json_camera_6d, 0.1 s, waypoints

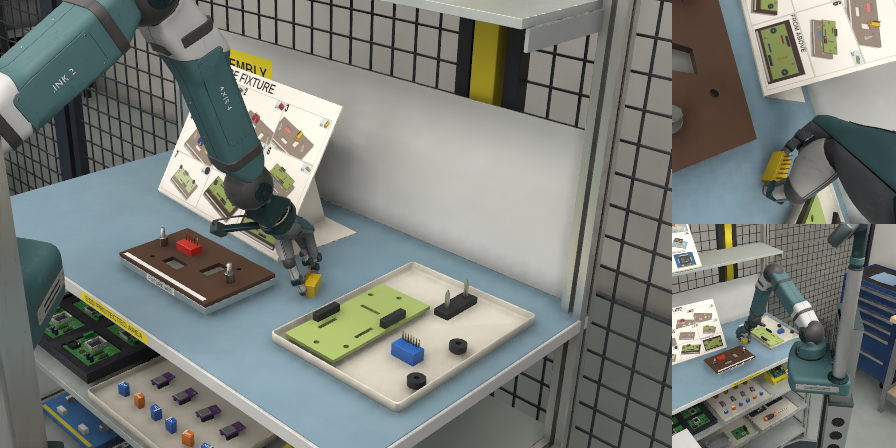R -47 95 1535, 28 92 26, 36 -35 86, 26, tips 14 18 125, 15 74 125, 6 43 70. Base. Camera 1608, 1 -91 -42
{"arm": {"position": [-0.047, 0.095, 1.535], "rotation": [-0.888, 0.149, 0.435, 0.364, -0.350, 0.863], "gripper": 0.026, "thumb": [0.014, 0.018, 0.125], "index": [0.015, 0.074, 0.125], "middle": [0.006, 0.043, 0.070]}, "base": [0.000, 0.000, 0.000]}

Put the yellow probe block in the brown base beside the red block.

{"arm": {"position": [-0.045, 0.095, 1.535], "rotation": [-0.816, -0.101, 0.569, 0.570, -0.303, 0.764], "gripper": 0.011, "thumb": [0.015, 0.021, 0.124], "index": [0.015, 0.071, 0.125], "middle": [0.006, 0.043, 0.069]}, "base": [0.001, 0.000, 0.000]}
